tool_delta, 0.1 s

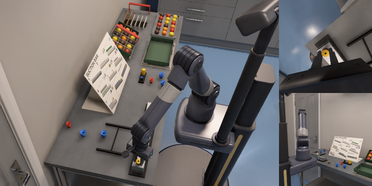R 47 1126 685, -1 100 0, -85 -1 53, 25. Base. Camera 1213, 3 71 71, 100 -5 0

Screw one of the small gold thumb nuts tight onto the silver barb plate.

R501500501500500550491 B500500500
